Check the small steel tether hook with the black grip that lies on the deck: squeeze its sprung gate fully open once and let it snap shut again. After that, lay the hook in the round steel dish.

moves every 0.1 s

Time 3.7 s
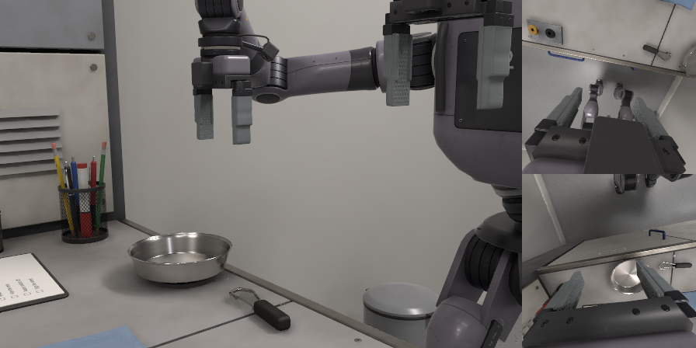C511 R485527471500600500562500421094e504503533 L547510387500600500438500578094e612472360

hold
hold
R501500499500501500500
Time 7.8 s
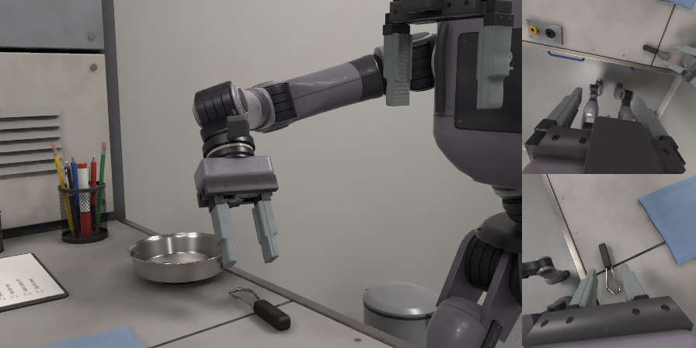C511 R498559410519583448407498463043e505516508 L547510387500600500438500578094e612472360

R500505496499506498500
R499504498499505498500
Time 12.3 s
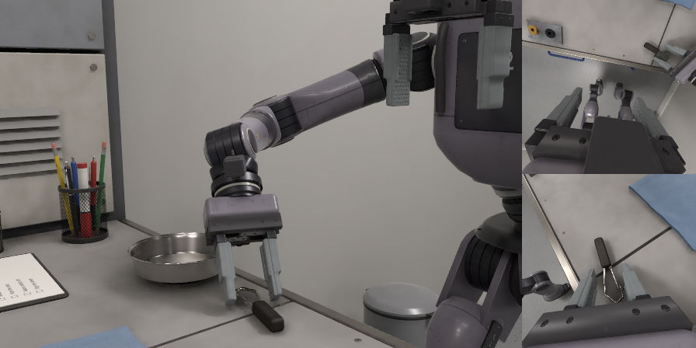C511 R499570409515579440403501476045e507523512 L547510387500600500438500578094e612472360

hold
R500499499501500501500
R500499499503499501500
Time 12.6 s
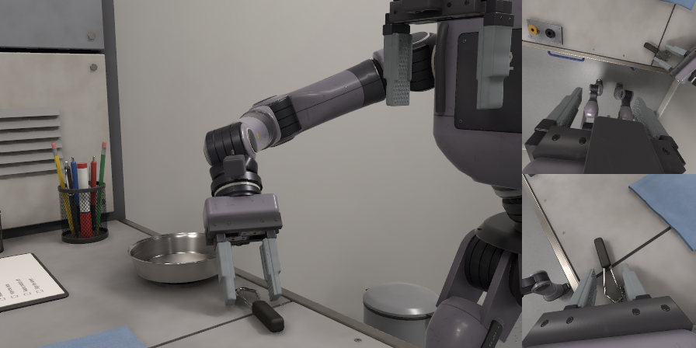C511 R499570409515579441403500476045e507522511 L547510387500600500438500578094e612472360

R500499497505498501500
R500499496507498502500
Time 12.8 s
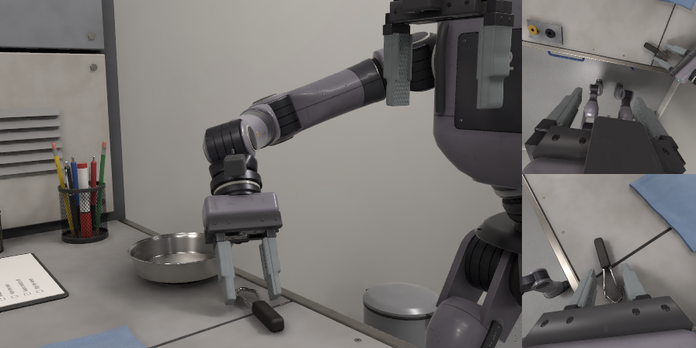C511 R499570408515581444403501475045e507521509 L547510387500600500438500578094e612472360

R502498495509498504500
R502498496510498504500
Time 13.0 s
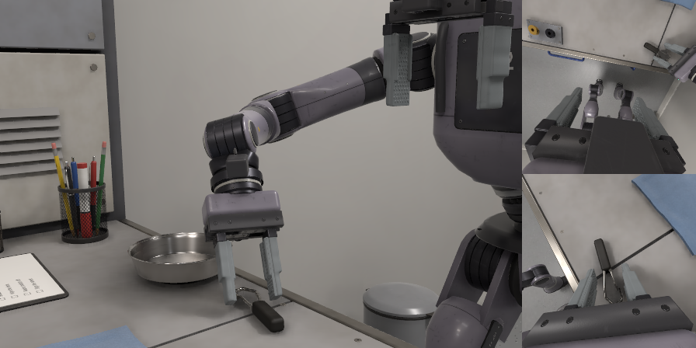C511 R499569407514585450404499473045e506520505 L547510387500600500438500578094e612472360

R502499496512498504500
R502500495513497504500
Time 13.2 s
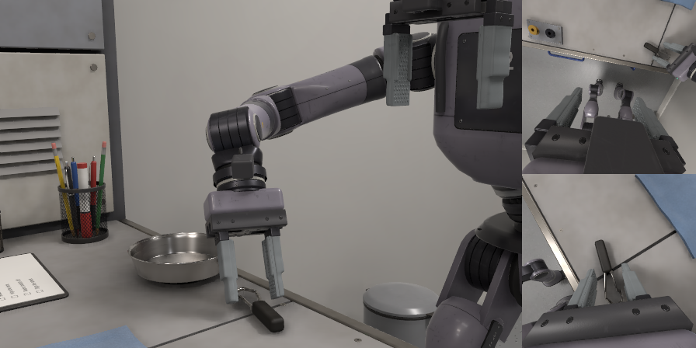C511 R500569406512590458404499472045e506517500 L547510387500600500438500578094e612472360

R503501494513497504500
R503502493513497505500
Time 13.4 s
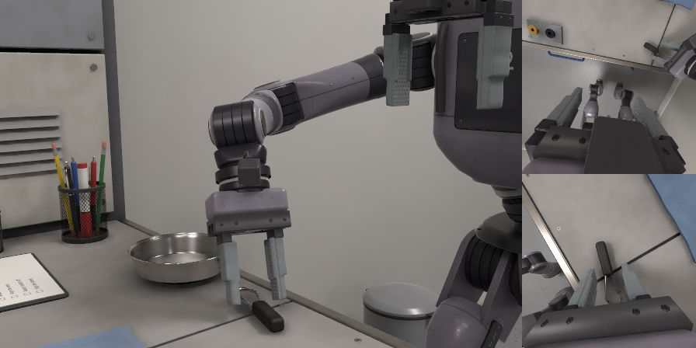C511 R500569405510594467405499469045e507515494 L547510387500600500438500578094e612472360

R503503494514497505500
R503503495513497504488
